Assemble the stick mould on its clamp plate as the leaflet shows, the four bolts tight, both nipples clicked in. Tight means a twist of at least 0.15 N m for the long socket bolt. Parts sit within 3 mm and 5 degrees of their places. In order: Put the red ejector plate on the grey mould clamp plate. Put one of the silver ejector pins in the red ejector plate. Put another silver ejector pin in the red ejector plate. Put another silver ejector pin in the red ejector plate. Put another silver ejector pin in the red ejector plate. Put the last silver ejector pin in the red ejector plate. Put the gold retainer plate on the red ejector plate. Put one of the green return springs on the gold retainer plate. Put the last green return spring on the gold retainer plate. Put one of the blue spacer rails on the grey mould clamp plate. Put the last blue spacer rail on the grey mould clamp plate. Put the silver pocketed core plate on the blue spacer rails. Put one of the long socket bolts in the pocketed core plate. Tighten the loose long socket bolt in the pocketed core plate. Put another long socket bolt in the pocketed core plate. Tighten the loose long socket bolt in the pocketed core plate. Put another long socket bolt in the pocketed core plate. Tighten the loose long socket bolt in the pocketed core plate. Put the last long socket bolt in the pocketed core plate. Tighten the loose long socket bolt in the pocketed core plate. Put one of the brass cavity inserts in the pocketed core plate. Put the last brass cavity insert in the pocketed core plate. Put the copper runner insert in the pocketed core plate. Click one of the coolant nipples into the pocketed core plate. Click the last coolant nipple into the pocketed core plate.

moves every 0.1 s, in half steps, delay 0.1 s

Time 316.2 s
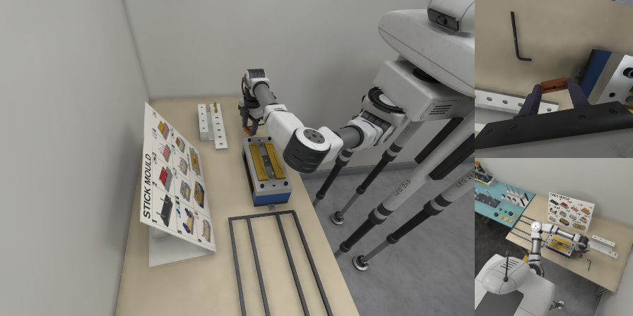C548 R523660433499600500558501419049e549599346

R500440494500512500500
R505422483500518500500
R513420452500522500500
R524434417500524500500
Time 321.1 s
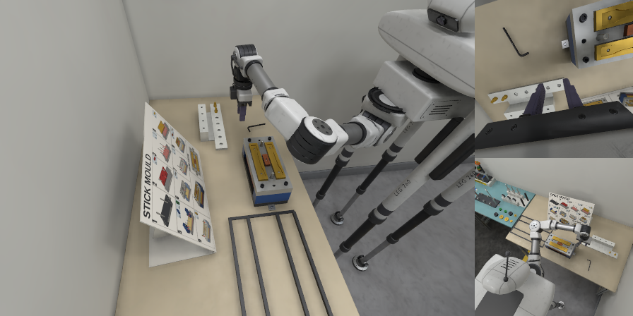C548 R510640435501600500516500401036e545592357

R426502631
R428506632
R429512628
R433526619
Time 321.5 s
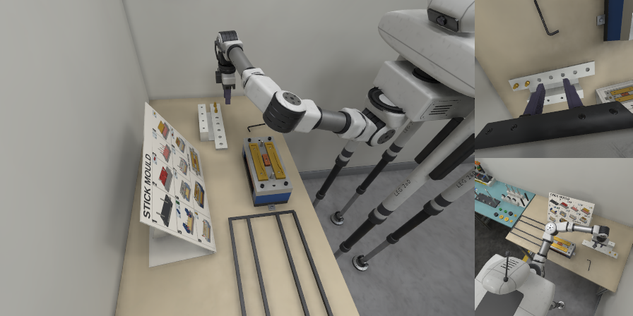C548 R496640462501600500516500401036e535594386

R442544602
R459566570
R474582536
R487584511501502504500
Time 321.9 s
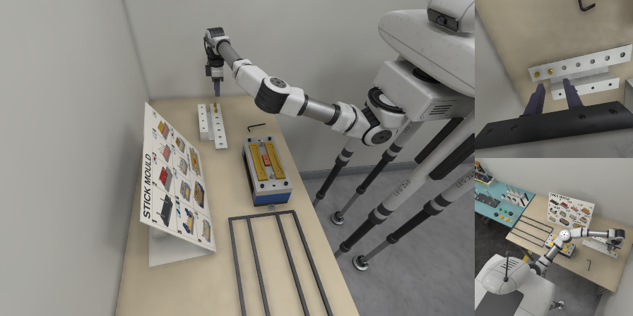C548 R486649480501600500516500401036e533601404

R496574501
R500552500
R500530500
R500514500
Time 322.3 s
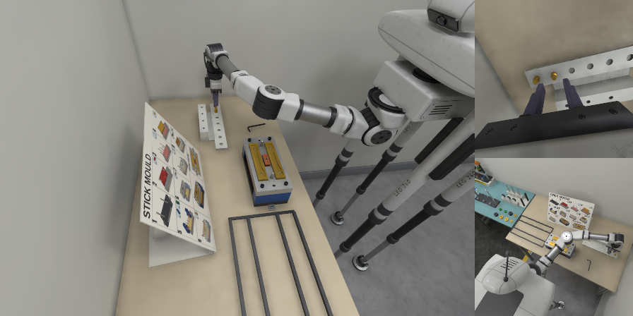C548 R485662481499600500515501401036e532606403

hold
R499502498
hold
hold
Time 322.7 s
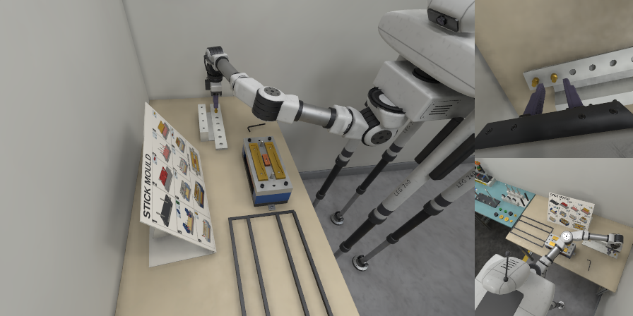C548 R485664481499600501515501401036e532607403

hold
R502508501501498498500
R502520499
R501536498501498498500
R501544498
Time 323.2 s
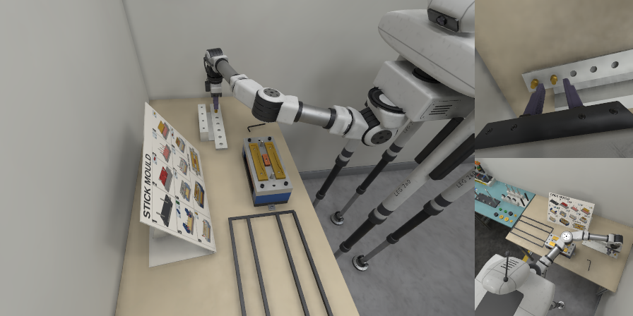C548 R485667480500600501516501401036e532609403

R500540500
R502526501500500500464
R500512500
R501506502
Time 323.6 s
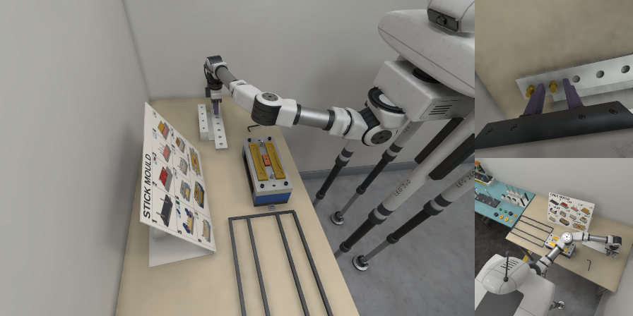C548 R485673480500600501516501401036e532612402

R499502502
hold
hold
hold
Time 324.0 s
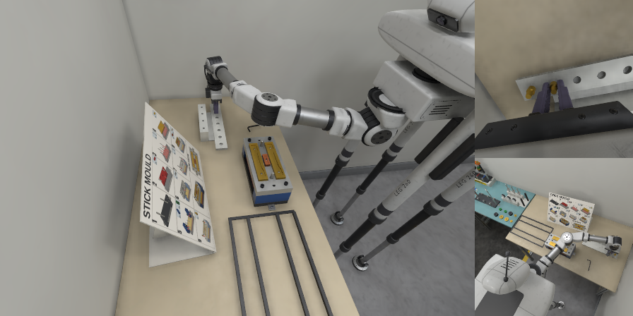C548 R485673481500600501516501401015e532612403

R500500500
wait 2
R501478498
R501454498
R501430498
R500428500
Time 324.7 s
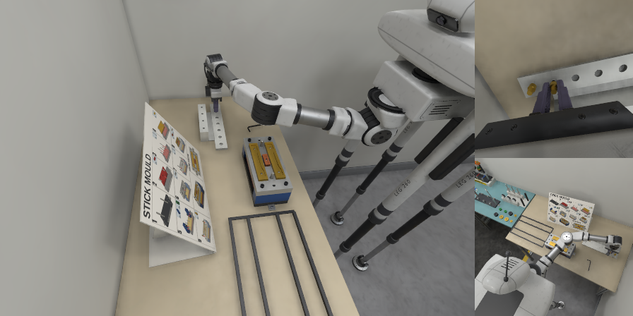C548 R485668480500600501516501401014e532608402

R498452501
R498480501
R500500500
hold
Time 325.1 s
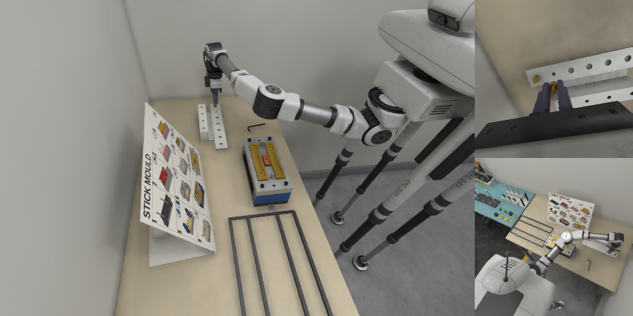C548 R485660480500600501516501401014e533605403

hold
R500486500
R501468498
R501440496
R505420489
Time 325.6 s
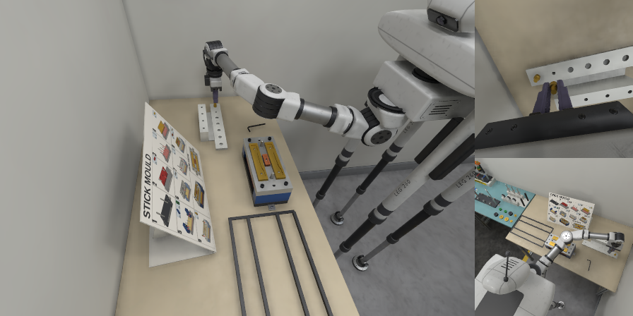C548 R485656480500600501516501401014e533602403

R516418463
R531432432
R544458398
R555480380
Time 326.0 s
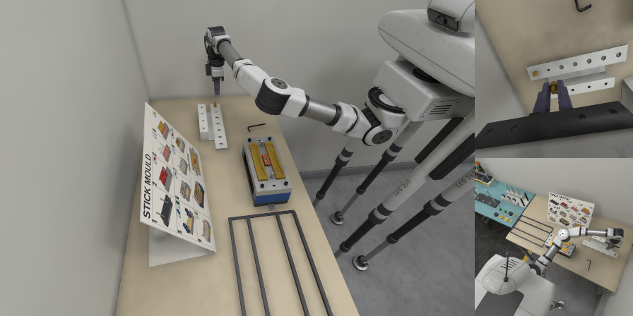C548 R489641471500600501516501401014e535594390

R559496371
R561500371
R561500371
R561500371e561492373
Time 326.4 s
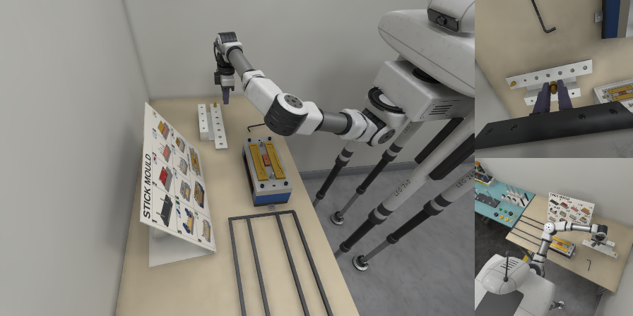C548 R501639446499600501516501401014e542593362

R563502372
R566504371
R564504368
R561502365
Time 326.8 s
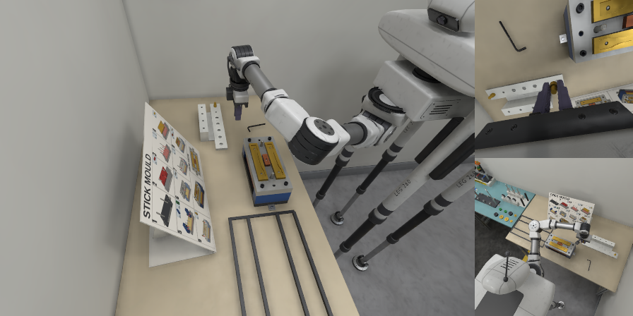C548 R513640420499600501516501401014e558593338

R557500364
R558498367500500500500
R559498371
R561496373e632502434
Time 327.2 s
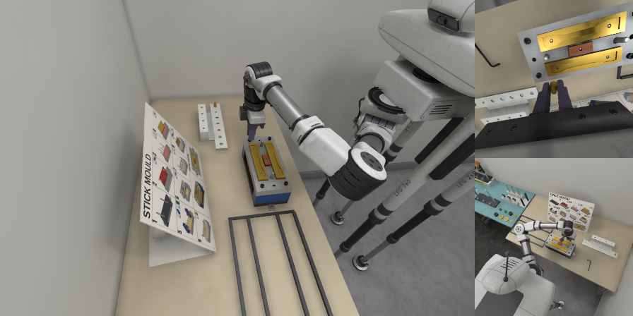C548 R524639394499600501516501401014e580597319

R556500376e636490447
R553502380e629500458
R547512394e606522468
R538520411e592510481
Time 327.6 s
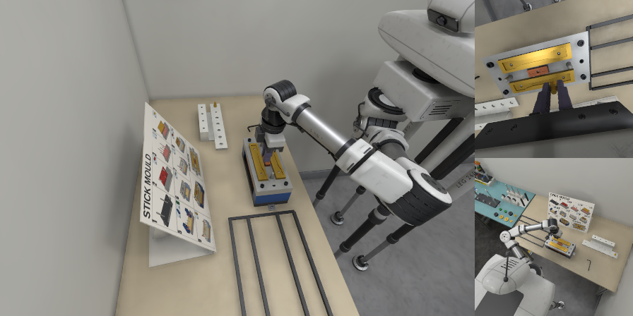C548 R535639370499600501516502401014e605598310

R527532439e570494492
R516536465e547494496
R508534486
R502526494
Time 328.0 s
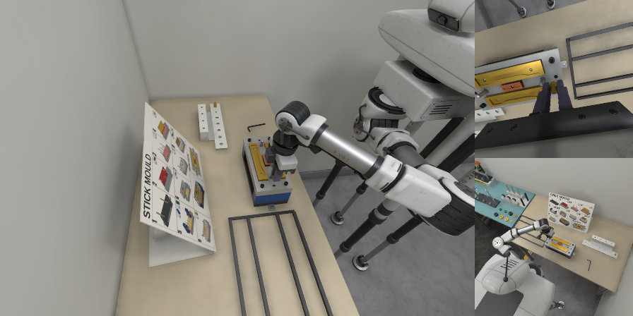C548 R540646359500600501516501401014e615598308

R501514498
R500506500
hold
hold
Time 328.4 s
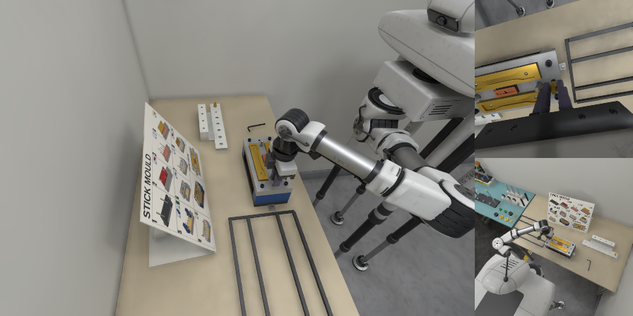C548 R540648358500600501516501401014e615599308

hold
R499510502498502499500
R499518502
R499522502
R500520500
